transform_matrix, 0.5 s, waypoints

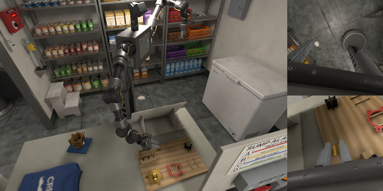R 455 -604 66, 71 37 -60, 46 -89 0, 22. L 370 518 481, 0 0 -100, 0 -100 0, 110. Base. Camera 627 -1197 1023, -31 71 -63, 93 37 -4
right matrix: 0.537 0.461 0.707 0.455 0.279 -0.888 0.367 -0.604 0.796 0.000 -0.605 0.066; gripper: 0.022
left matrix: 1.000 0.000 0.000 0.370 0.000 -1.000 0.000 0.518 0.000 0.000 -1.000 0.481; gripper: 0.110
base: 0.000 0.000 0.000

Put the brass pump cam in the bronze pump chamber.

right matrix: 0.539 0.458 0.707 0.458 0.279 -0.889 0.363 -0.602 0.795 0.002 -0.607 0.031
left matrix: 1.000 0.000 -0.001 0.370 0.000 -1.000 0.000 0.518 -0.001 0.000 -1.000 0.481
